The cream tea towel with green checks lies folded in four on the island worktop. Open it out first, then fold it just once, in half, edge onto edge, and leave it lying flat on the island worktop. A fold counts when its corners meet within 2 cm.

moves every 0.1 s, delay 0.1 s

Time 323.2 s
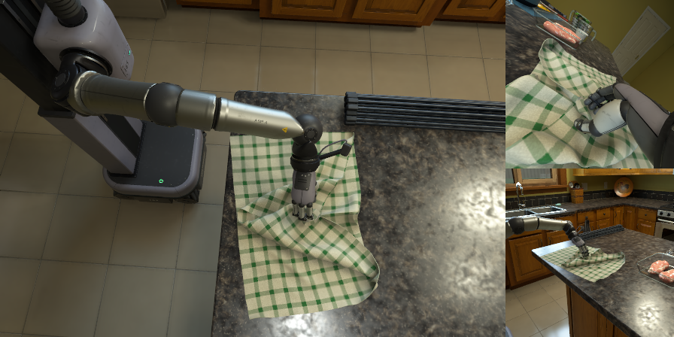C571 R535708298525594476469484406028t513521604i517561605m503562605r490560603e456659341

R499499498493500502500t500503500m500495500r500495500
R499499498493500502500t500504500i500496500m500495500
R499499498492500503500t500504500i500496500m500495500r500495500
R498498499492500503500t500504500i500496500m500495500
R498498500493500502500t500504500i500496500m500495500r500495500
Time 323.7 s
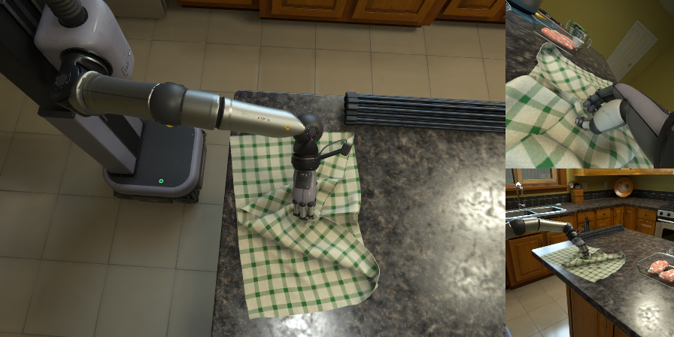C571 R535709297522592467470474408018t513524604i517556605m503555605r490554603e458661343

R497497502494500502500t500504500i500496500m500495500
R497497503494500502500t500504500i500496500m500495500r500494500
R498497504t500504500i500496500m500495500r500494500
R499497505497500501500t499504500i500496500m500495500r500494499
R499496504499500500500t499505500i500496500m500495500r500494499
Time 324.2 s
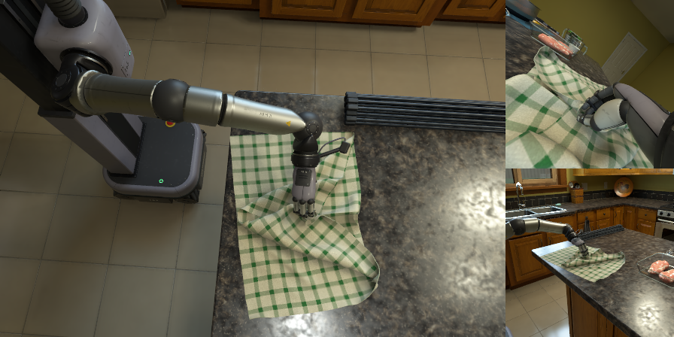C571 R534708297519589459471465411006t513530605i517550605m503548605r490547603e458661345

R499496503502500499500t500505500i500496500m500494500r500494500
R499496501504500498500t500505500i500495500m500494500
R499497500505500498500t500506499i500495500m500494499r500496500
R499497500t500508499i500494499
R499497501502500499500t500504499i500493498
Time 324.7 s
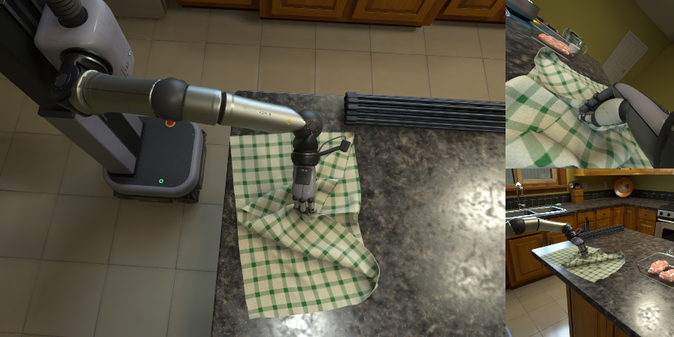C571 R534707298520590461471467410000t512532606i517546606m503542607r490539603e458660345

Rt501512496i500493498m501495498
Rt503528486i499484493m501491495
Rt506540474i497477487m502487492
Rt507540472i497475485m501487491
Rt507538473
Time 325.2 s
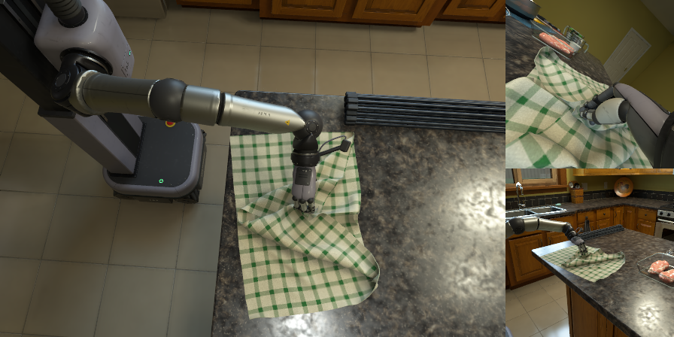C571 R534707298521590463471469409000t512539604i517543606m504538605r490538602e458660344

Rt507535474i497477486
Rt507533475i497479487m502488492
R499499501t507533476
Rt507532476
Ri497478487
Rt507531477
hold
hold
hold
hold
hold
Rt507529478
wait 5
R499491503499501500500t507528479m502489493
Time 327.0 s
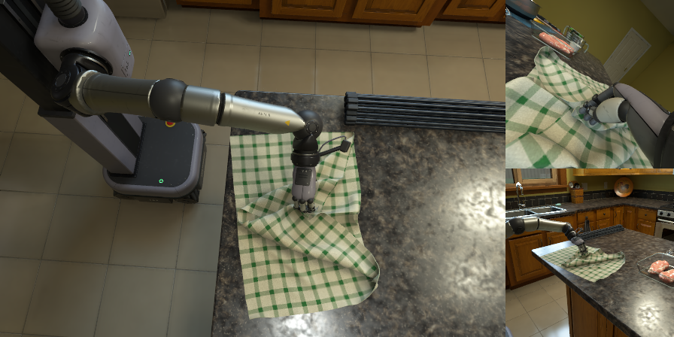C571 R534707298520590463471469409000t511547601i518540605m503538605r490538602e458660344

R500483505497501499500t505517488i498487493m501496496r499506501
R503481509491501497500t502492501i500507501m500512502r498518502
R506484512486501496500t501473504i500518501m500524501r499526502
R507489513485501496500t501468505i500521501m499522501r500518500
R506492512486501496500t501469505m500516501r502508498
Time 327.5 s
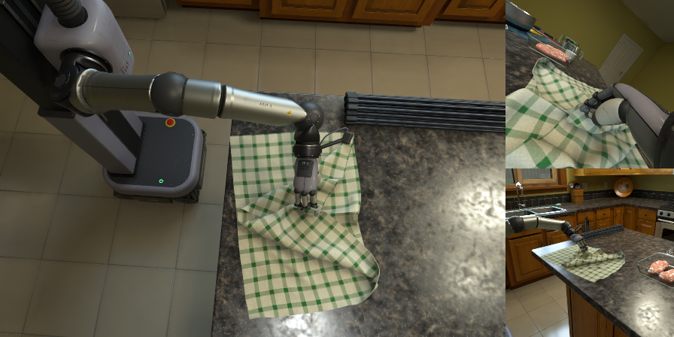C571 R535701300522586453468461413000t512541601i518548605m503549605r488557604e458659347

Ri499511500m501509500r501504498
hold
R500498502498500499500
hold
R499498501499500500500
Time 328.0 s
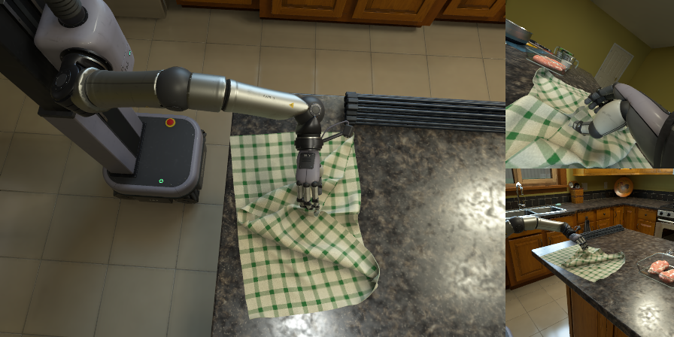C571 R537700302525580445467454418035t513516604i517564606m504563605r490564602e460660351

hold
hold
R499499501
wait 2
R499500500498500501500t500492500i500508500m500508500r500508500
R499501498496500502500t500488500i500512500m500512500r500512500
R499504495493500503500
R499507493492500503500t500493500
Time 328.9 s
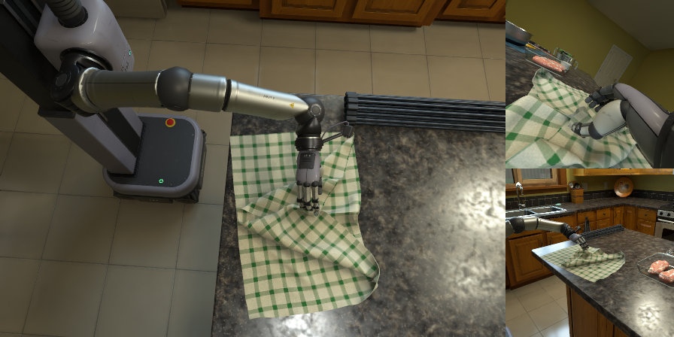C571 R537700301524579443467451419047t513510604i517570606m504570606r489570602e460661352

R499509492493500502500
R499509493
R499507495
R498505497
hold
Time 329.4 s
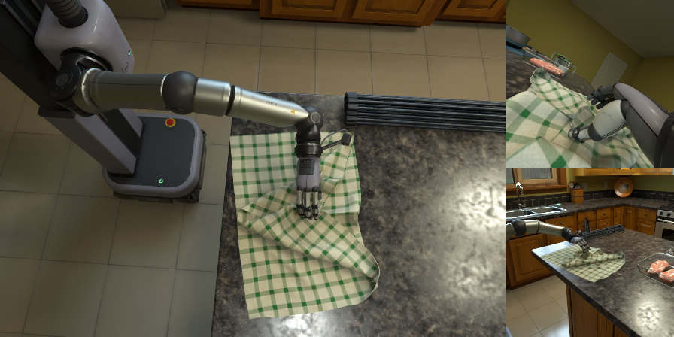C571 R537704298522575437469444423060t513503604i517576606m504575605r489576602e462665352

hold
hold
hold
R500499499
R501500497
R501501496
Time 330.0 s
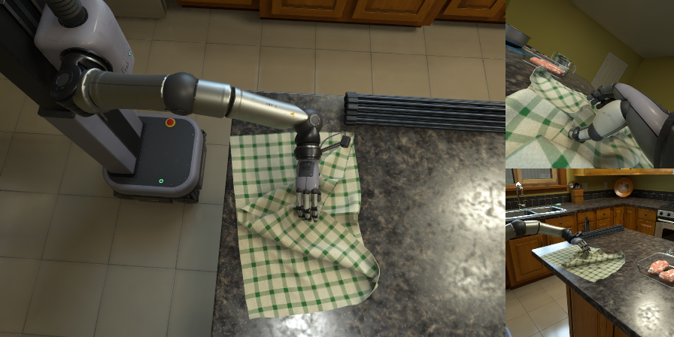C571 R537705297522575437469444423060t513503604i517576606m504575605r489576602e462666352

R501501495
R500500495
R499500495
R498499495
R498499495
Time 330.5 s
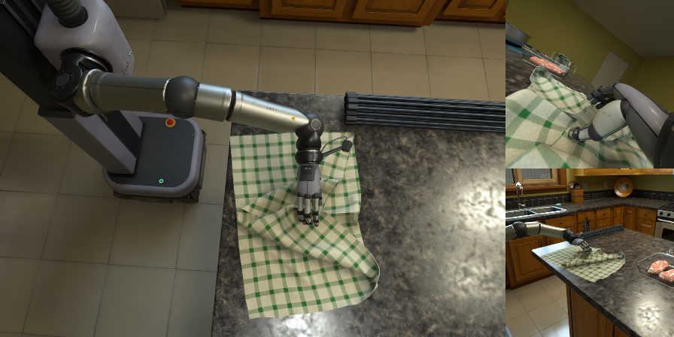C571 R537705295521575437469444423060t513503604i517576606m504575605r489576602e462668351

R498498496
hold
hold
R499499501
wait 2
R499496501
R498493500
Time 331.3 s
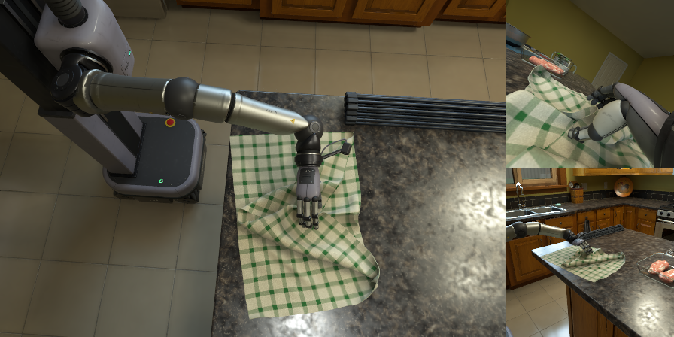C571 R537705293522575437469444423060t513503604i517576606m504575605r489576602e462668350

R498490500
R498489499
R498489499
R498488500
R498488500
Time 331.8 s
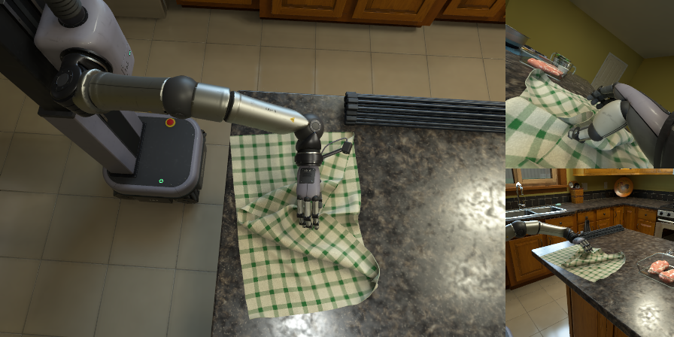C571 R537702293522575437469444423060t513503604i517576606m504575605r489576602e461666350

R498488500
R499491500e498497496
hold
hold
hold
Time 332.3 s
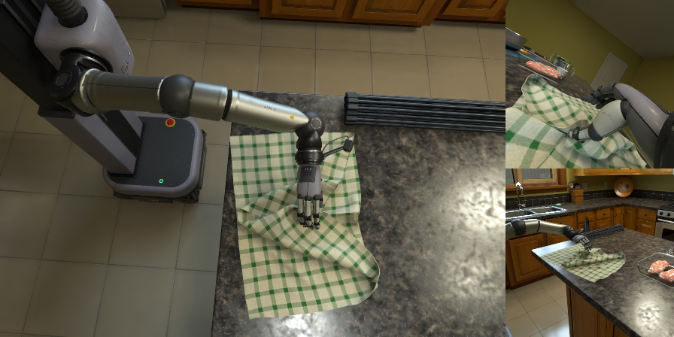C571 R536699292522575437469444423060t513503604i517576606m504575605r489576602e461664349

hold
hold
R499497503504498500500t500508500i500495500m500493500r500493500
R498495505509497500500t500513500i500489500m500488500r500488500
R498492508515495500500t500513500m500488500r500488500
R498491509519494501500t500511500i500489500m500489500r500489500
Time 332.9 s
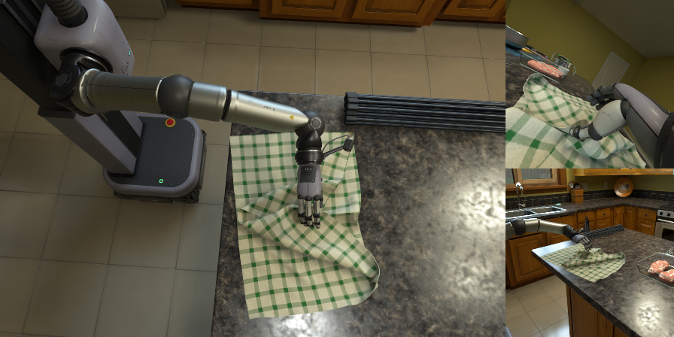C571 R537698293522577440470447421050t513509604i517571606m504570606r489570602e460662348

R498491510522494501500t500503500i500495500m500494500r500495500
R498491510523493501500t500502500i500494500m500496500r500496500
R499493511523493502500t500503500
R499495510522492503500t500509499i500493499m500497499
R500499510521492506500t500502500i500499500m500499500
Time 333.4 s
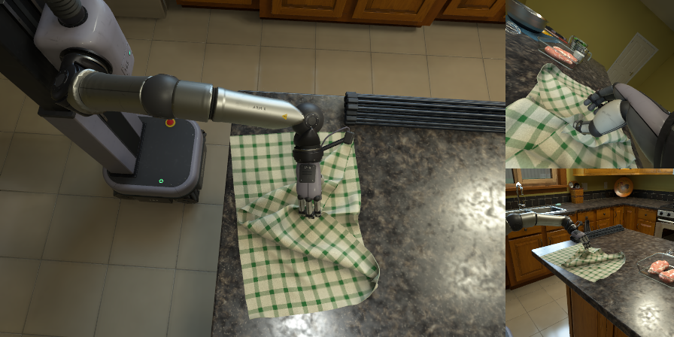C571 R536696297525591468478473406029t513518604i517560606m504559606r489560602e455654343

R500502510521491507500
R501505510520491508500
R501505509520492509500
R501506508517493508500
R501507507514494506500e519541516
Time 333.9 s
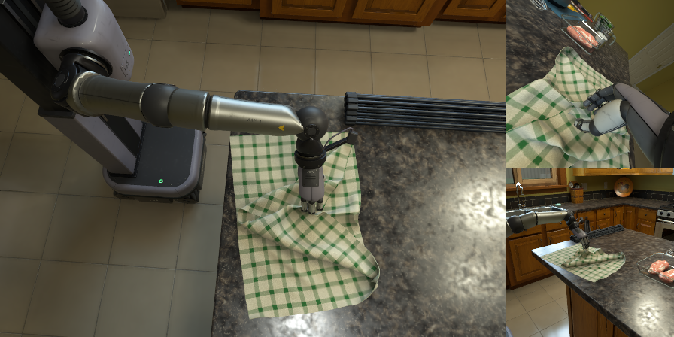C571 R536697302517598499491501400026t513520604i517559606m504558605r490559602e456658340

R499510505510495504500e516537515
R499513502e508521506
R498513498e501504496
R498510496e497496491
R498508494e497498492
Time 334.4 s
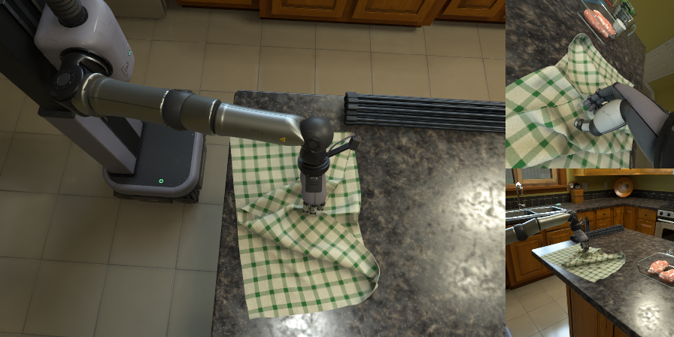C571 R537702304511598514497514401026t513520604i517559606m504558605r490559602e461669344

R498508493
R499508495
R499509497
R499508501
R499506505
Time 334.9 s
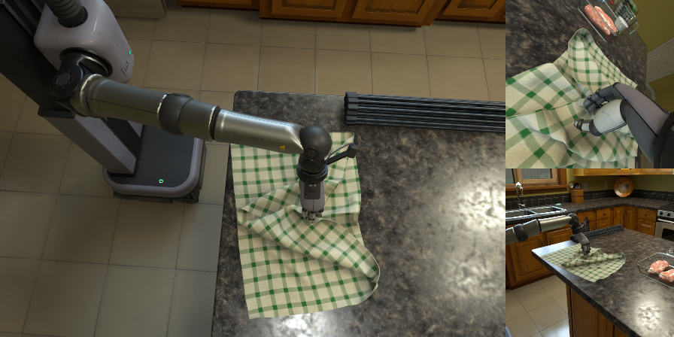C571 R536706301511598514497514401026t513520604i517559606m504558605r490559602e460669341

R499504510
R499501513
R499500514
R500499512
R500500509
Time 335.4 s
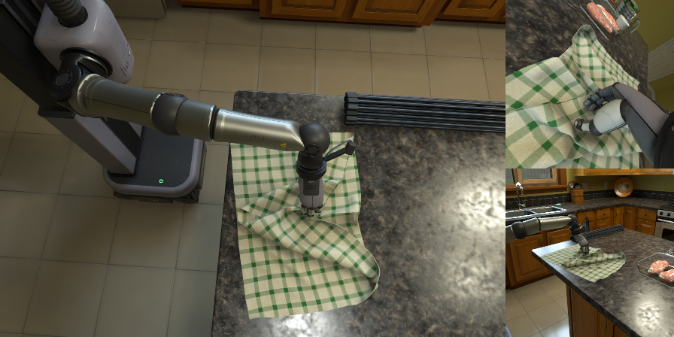C571 R536708304511598513497514401026t513520604i517559606m504558605r490559602e457665339

R500499506
hold
hold
hold
R499492503
R500484505t500496500i500504500m500504500r500504500
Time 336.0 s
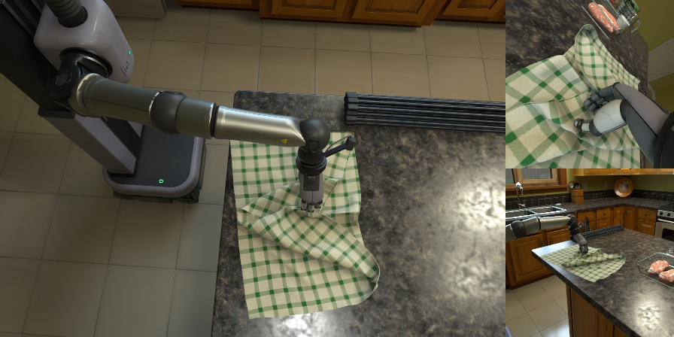C571 R537708307511598514497514401026t513520604i517559606m504558605r490559602e457664339

R501475507498501499500t500493500i500507500m500507500r500507500
R502471507496501499500
R502475504490502497500
R502482499484504495500
R502490496480504493500
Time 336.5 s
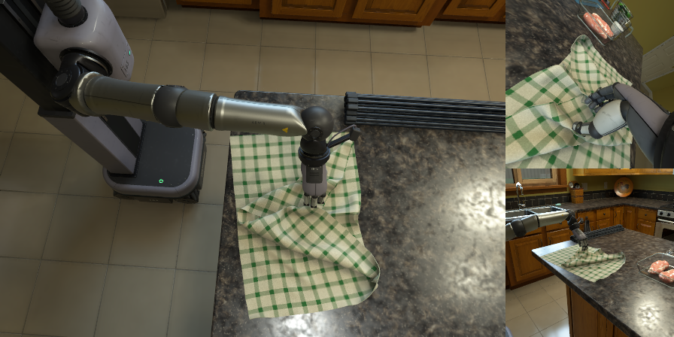C571 R538700308512599509496510401039t513514604i517565606m504565606r489566602e458662343

R502494493479505492500
R502497493479505492500
R502498492478505492500
R503499493478505492500
R503499492478505492500
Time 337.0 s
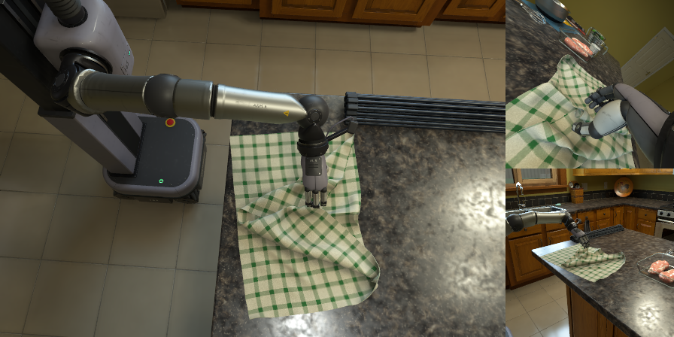C571 R539697304522595479488481402040t513513604i517566606m504565606r489566602e456656345

R503500492478505493500
R502501491479505493500
R502503491483504494500
R501505490487503495500
R501506490
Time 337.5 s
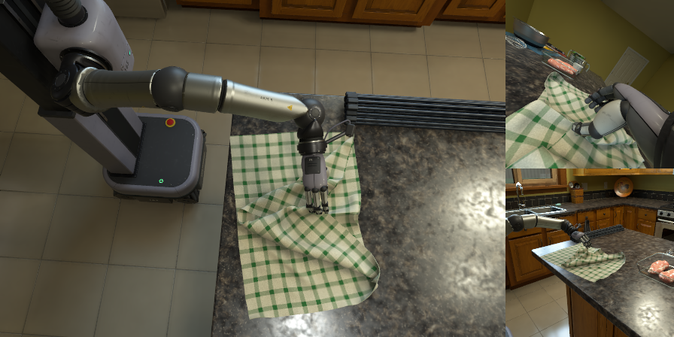C571 R541698299529582451478455413040t513513604i517566606m504565606r489566602e459658350

R500506492
R499503495
hold
hold
R499499501
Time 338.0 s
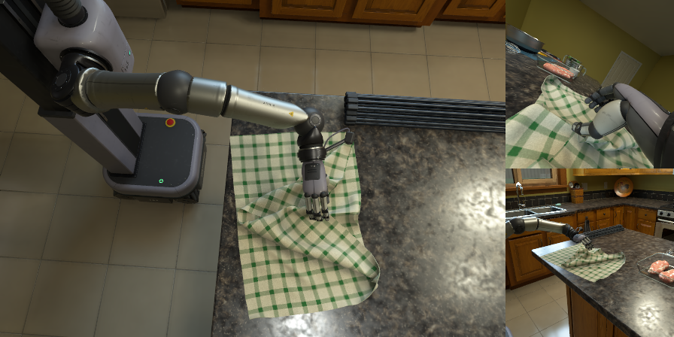C571 R541700296530578445476450417040t513513604i517566606m504565606r489566602e460661350

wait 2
R491497495499500500500
R483496489e491482488
R479498485
R480503485
R485508489
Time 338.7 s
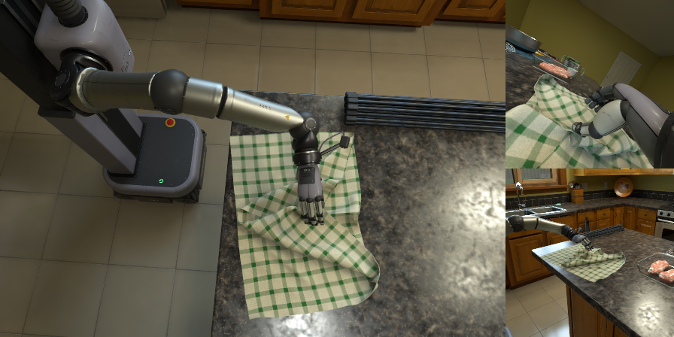C571 R537699293530578444476450417040t513513604i517566606m504565606r489566602e457657347

R490511493500501501500
R495512495
R498512496
R500511494500499500500
R501508492501498499500
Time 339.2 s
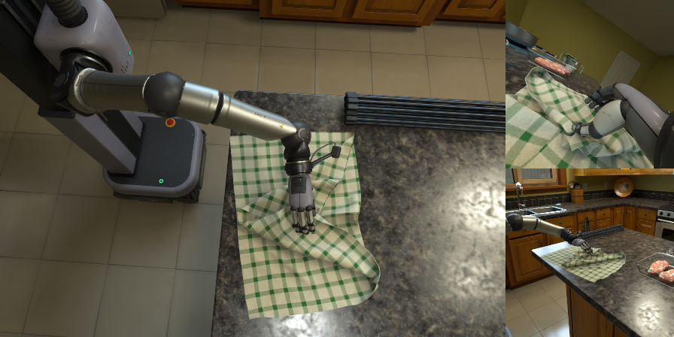C571 R534704289529578444476450417040t513513604i517566606m504565606r489566602e456656345

R503504488502496499500
R505502485502495499500
R506500483502495499500
R506500482
R506499482501498500500
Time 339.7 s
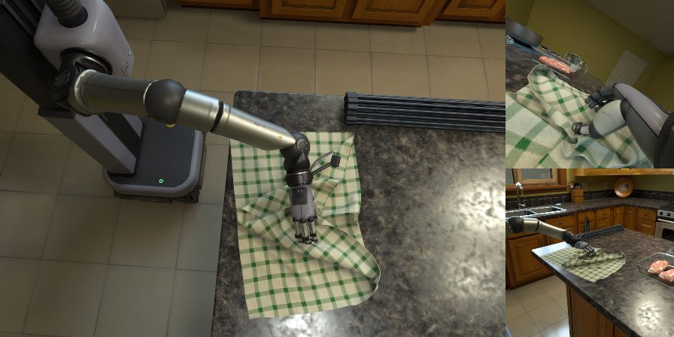C571 R535707283532579448480452415040t513513604i517566606m504565606r489566602e456658342

R506499482
R505499482
R505498483
R505498485
R504498488
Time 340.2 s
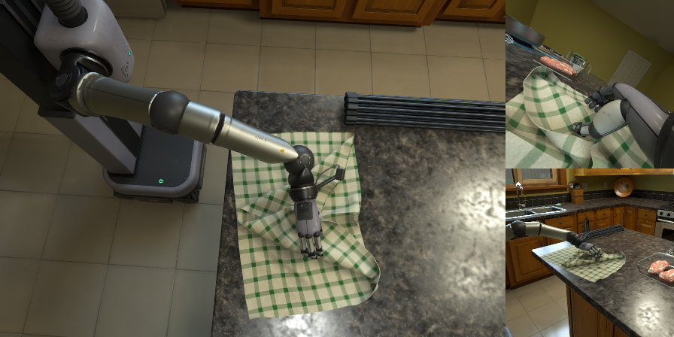C571 R538707276533579449481453414040t513513604i517566606m504565606r489566602e457664339

R502498492
hold
hold
hold
hold
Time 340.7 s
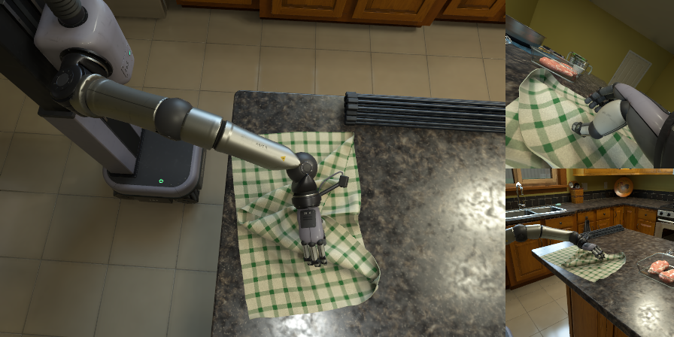C571 R539707272533579449481453414040t513513604i517566606m504565606r489566602e458669338

R500491504500499499500
R500482509
R500473520501500499500
R500470532502502499500
R500475540503503499500
R500485543503503499500e498482514
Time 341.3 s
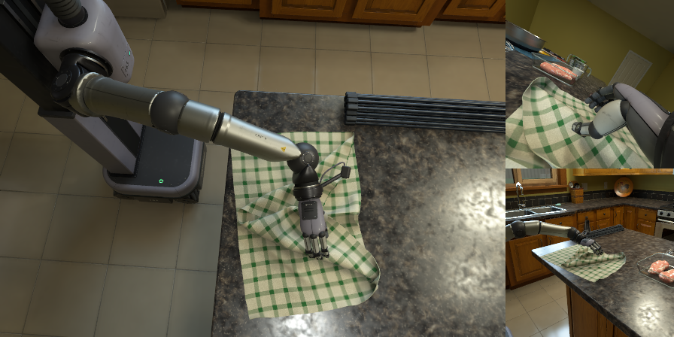C571 R540700277534579450481454414040t513513604i517566606m504565606r489566602e457663340

R499497537
R499507530
R499512519
R499515511
R499514503
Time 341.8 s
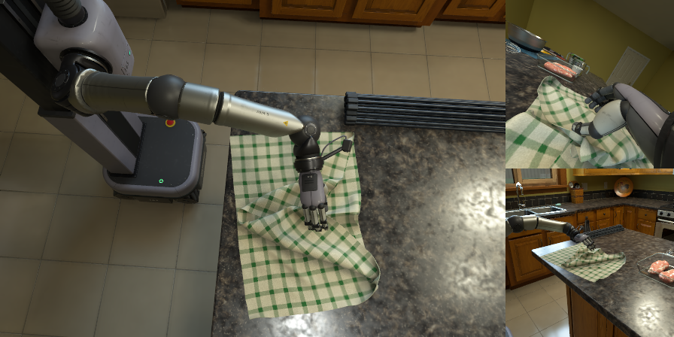C571 R540699291534580451478456413040t513513604i517566606m504565606r489566602e457658345

R498513497
R498510493
R497507492
R497504492
R498502494
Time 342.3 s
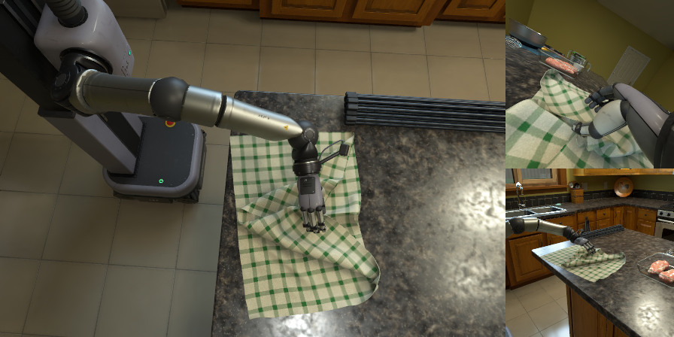C571 R540704290533581451478456413040t513513604i517566606m504565606r489566602e458660345

hold
hold
hold
hold
R499501500
R498502500500500501500t500502500i500499500m500499500r500496500
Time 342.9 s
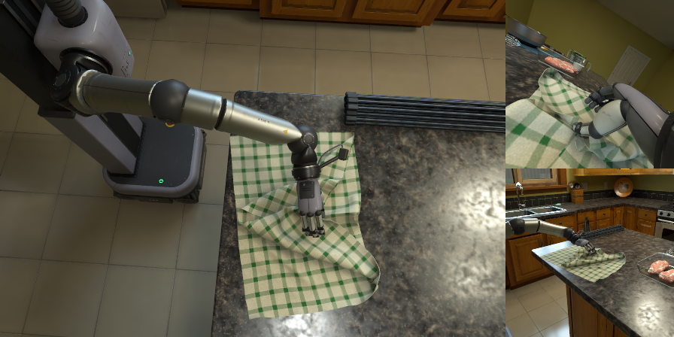C571 R539705288533581451478456413040t513513604i517566606m504565606r489566602e458660344

R499503500t500509499i500495499m500497499r500493500
R499502501t500504500i500496500m500496500r500497500
R500502503t500507499i500496499m500498499r500495500
R500501504t501517496i500490498m500494499r500496500
R500501505t500503500i500495500m500495500
